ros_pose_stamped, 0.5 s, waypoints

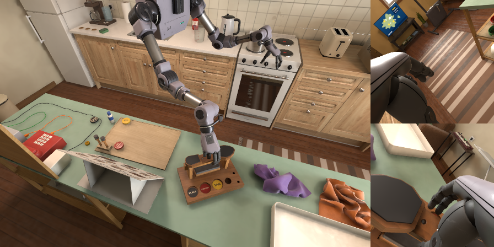R 651 -428 155, 1 -1 -100, 81 -58 1, 58, tips 15 10 125, 24 83 125, 5 83 126, -11 40 65, -27 38 58. L 592 425 256, 0 0 -100, -100 0 0, 96, tips 15 12 123, 26 -105 124, 5 -106 125, -16 -106 122, -40 -102 103. Base. Camera 856 -889 892, -43 54 -72, 79 62 -1
right_pose: {position: {x: 0.6506, y: -0.4280, z: 0.1545}, orientation: {x: 0.890, y: 0.457, z: 0.001, w: 0.005}}
right_gripper: {position: 0.0583}
right_thumb: {thumb_x: 0.0151, thumb_y: 0.0099, thumb_z: 0.1247}
right_index: {index_x: 0.0238, index_y: 0.0830, index_z: 0.1253}
right_middle: {middle_x: 0.0050, middle_y: 0.0834, middle_z: 0.1257}
right_ring: {ring_x: -0.0113, ring_y: 0.0398, ring_z: 0.0645}
right_little: {little_x: -0.0271, little_y: 0.0378, little_z: 0.0584}
left_pose: {position: {x: 0.5921, y: 0.4246, z: 0.2560}, orientation: {x: 0.707, y: -0.707, z: 0.001, w: 0.000}}
left_gripper: {position: 0.0960}
left_thumb: {thumb_x: 0.0150, thumb_y: 0.0120, thumb_z: 0.1231}
left_index: {index_x: 0.0259, index_y: -0.1054, index_z: 0.1244}
left_middle: {middle_x: 0.0050, middle_y: -0.1062, middle_z: 0.1253}
left_ring: {ring_x: -0.0161, ring_y: -0.1063, ring_z: 0.1217}
left_little: {little_x: -0.0397, little_y: -0.1020, little_z: 0.1032}
base: {forward: 0.0000, left: 0.0000, turn_left: 0.000}

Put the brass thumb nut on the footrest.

right_pose: {position: {x: 0.6192, y: -0.4451, z: 0.1951}, orientation: {x: 0.877, y: 0.481, z: 0.002, w: 0.006}}
right_gripper: {position: 0.0588}
right_thumb: {thumb_x: 0.0153, thumb_y: 0.0101, thumb_z: 0.1247}
right_index: {index_x: 0.0241, index_y: 0.0826, index_z: 0.1252}
right_middle: {middle_x: 0.0050, middle_y: 0.0840, middle_z: 0.1257}
right_ring: {ring_x: -0.0114, ring_y: 0.0397, ring_z: 0.0656}
right_little: {little_x: -0.0274, little_y: 0.0378, little_z: 0.0588}
